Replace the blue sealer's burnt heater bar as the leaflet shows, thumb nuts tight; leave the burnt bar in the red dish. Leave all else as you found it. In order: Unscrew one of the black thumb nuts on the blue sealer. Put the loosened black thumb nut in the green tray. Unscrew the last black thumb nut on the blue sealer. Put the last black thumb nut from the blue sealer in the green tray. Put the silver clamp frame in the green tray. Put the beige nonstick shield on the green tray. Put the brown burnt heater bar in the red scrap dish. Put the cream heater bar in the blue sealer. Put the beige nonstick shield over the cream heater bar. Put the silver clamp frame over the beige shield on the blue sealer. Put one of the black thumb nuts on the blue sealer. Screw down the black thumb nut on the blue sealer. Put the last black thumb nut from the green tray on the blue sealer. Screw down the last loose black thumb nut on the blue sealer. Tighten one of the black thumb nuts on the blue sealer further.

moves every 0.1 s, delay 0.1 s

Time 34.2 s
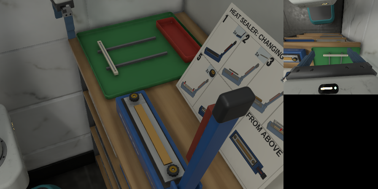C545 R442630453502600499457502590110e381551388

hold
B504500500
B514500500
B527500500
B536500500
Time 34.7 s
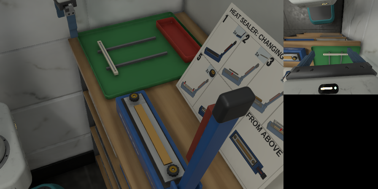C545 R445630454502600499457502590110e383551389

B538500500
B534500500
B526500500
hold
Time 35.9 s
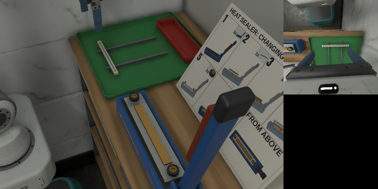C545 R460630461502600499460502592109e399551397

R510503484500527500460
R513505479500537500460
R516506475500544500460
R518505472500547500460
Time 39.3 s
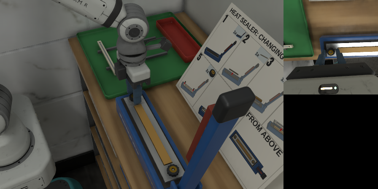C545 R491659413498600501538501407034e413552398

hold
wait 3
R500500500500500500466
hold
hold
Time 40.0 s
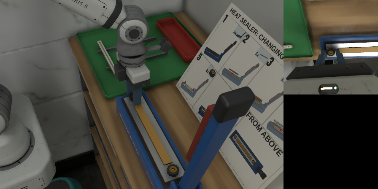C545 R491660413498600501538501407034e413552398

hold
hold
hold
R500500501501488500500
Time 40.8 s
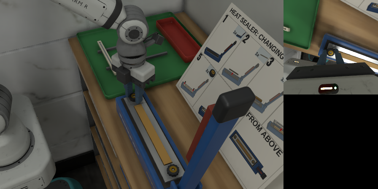C545 R490660413498600500578501438027e413552398

R500499501500441500500
R499499501500441500500
R499499501500442500500
R499499501500442500500
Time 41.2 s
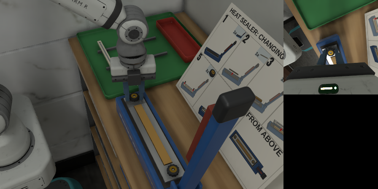C545 R488660411499600498599501516027e413552398

R499499501500441500500
R499499501500441500500
R499499501500442500500
R499499501500442500500
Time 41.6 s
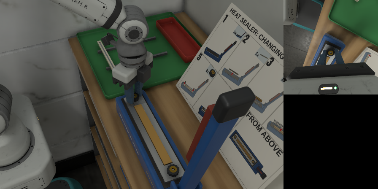C545 R489660409500600498554501584027e413552398

R499499500500441500500
R499500500500441500500
R499500500500442500500
R499500500500442500500
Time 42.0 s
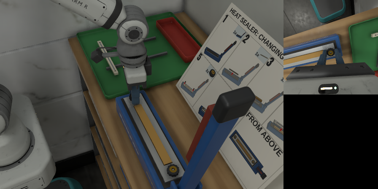C545 R490660408502600499474501597027e413552398

R499500500499442500500
R499499500499441500500
R499499500500441500500
R499499499500441500500
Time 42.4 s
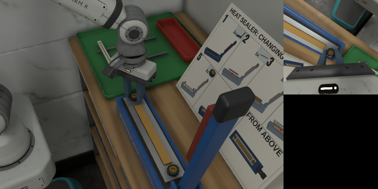C545 R492660409502600500411502546027e413552398

R499499499500442500500
R499499499500442500500
R499499499500442500500
R499499499500441500500
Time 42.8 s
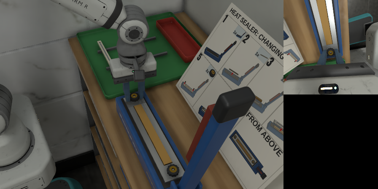C545 R493660410501600502406502465027e413552398

R499500499500441500500
R500500499500441500500
R500500499500442500500
R500500500500454499500
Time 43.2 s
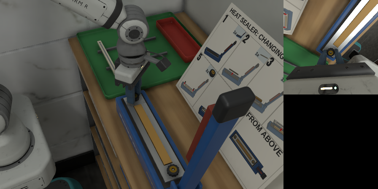C545 R493660412499600502463502407027e413552398

R500500500500476500500
R500500500500493500500
hold
hold
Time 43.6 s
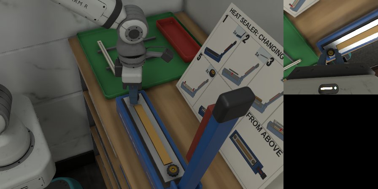C545 R492660413499600502494502400027e413552398

R500500500500500500515
R500500500500500500508
hold
hold
R500500500500514500500
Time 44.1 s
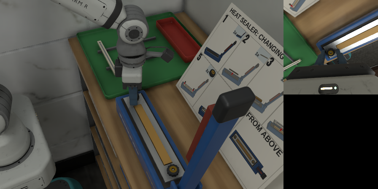C545 R492660413499600502494502400035e413552398

R500500500500538500500
R500499500500555500500
R500499500500562500500
R500500500500563500500
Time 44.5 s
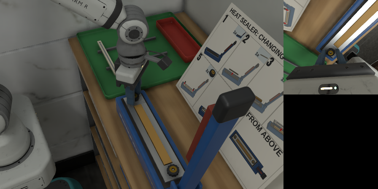C545 R493660412500600502451502413035e413552398

R500500500500563500500
R500500500500563500500
R500499500500563500500
R500500500500563500500
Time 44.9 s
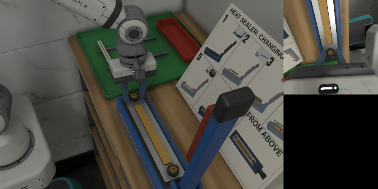C545 R493659410502600501401502484035e413552398

R500500500500563500500
R500500500500563500500
R500500500500563500500
R500500500500563500500
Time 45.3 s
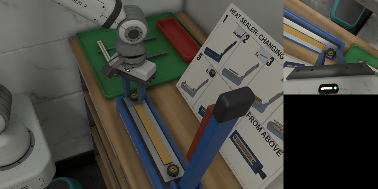C545 R491659408502600500426502567035e412552398

R500500500500563500500
R500500500500563500500
R500500500500563500500
R500500500501563500500
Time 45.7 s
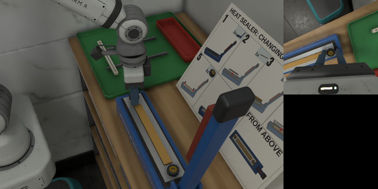C545 R489660409501600498506502600035e413552398

R500500500501563500500
R500499500500563500500
R500499500500563500500
R500500500500563500500
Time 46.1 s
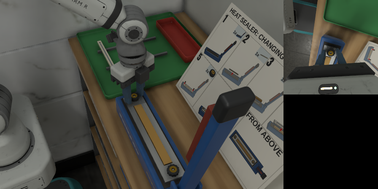C545 R488660410499600498582502557035e413552398

R499500500500563500500
R500500500500563500500
R500500500500563500500
R500500500500563500500
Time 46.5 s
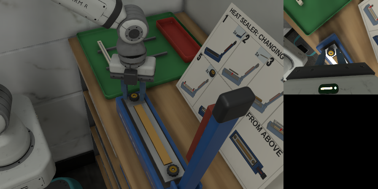C545 R489659413498600499596502472035e413552398

R500500500500563500500
R500500500500550499500
R500500500500526499500
R500500500500507500500
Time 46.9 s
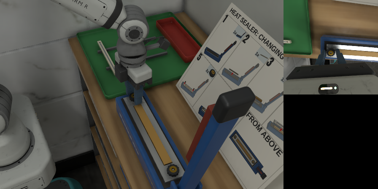C545 R491660413498600501543502410035e413552398

hold
hold
R500499500500500500487
hold
